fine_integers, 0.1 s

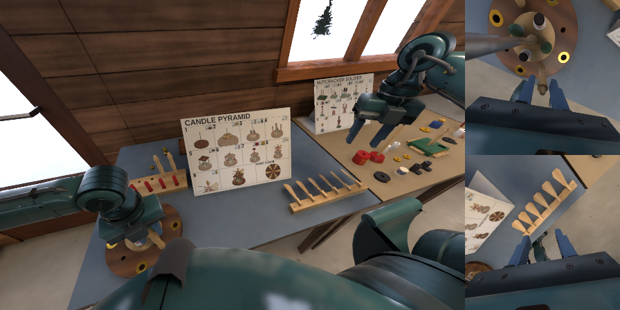R 328 -472 279, -1 0 -100, -57 -82 1, 50. L 316 134 121, 1 -1 -100, 25 -97 1, 30. Base. Head -17 43. Camera 108 -24 548, 69 -21 -69, -29 -96 0
32846,-47190,27943,29972,-9303,-140,4961,31625,13406,12084,31077,4020,78,2967,0,0,0,-2994,7579

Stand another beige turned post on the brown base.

32847,-47188,27944,29973,-9302,-141,4961,31623,13406,12640,31073,4023,74,2967,0,1,1,-3018,7579
